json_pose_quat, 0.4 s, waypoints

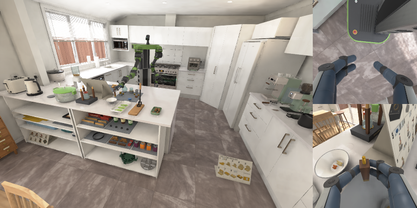R 549 -862 1023, -13 -80 -59, -99 14 2, 13, tips 0 -15 144, 12 15 146, -12 15 146. L 37 218 762, 0 0 -100, -100 0 0, 40, tips 0 29 145, 12 -28 146, -12 -28 146. Base. Camera 2284 -1410 1675, -72 54 -44, 58 82 4
{"right": {"position": [0.549, -0.862, 1.023], "rotation": [0.350, 0.587, -0.669, 0.292], "gripper": 0.013, "thumb": [0.000, -0.015, 0.144], "index": [0.012, 0.015, 0.146], "middle": [-0.012, 0.015, 0.146]}, "left": {"position": [0.037, 0.218, 0.762], "rotation": [0.001, -0.708, 0.706, 0.002], "gripper": 0.040, "thumb": [0.000, 0.029, 0.145], "index": [0.012, -0.028, 0.146], "middle": [-0.012, -0.028, 0.146]}, "base": [0.000, 0.000, 0.000]}

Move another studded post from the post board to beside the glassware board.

{"right": {"position": [0.551, -0.861, 0.999], "rotation": [0.357, 0.586, -0.665, 0.293], "gripper": 0.000, "thumb": [0.000, 0.010, 0.131], "index": [0.012, -0.010, 0.133], "middle": [-0.012, -0.010, 0.133]}, "left": {"rotation": [0.001, -0.708, 0.706, 0.001], "index": [0.012, -0.027, 0.147], "middle": [-0.012, -0.027, 0.147]}}
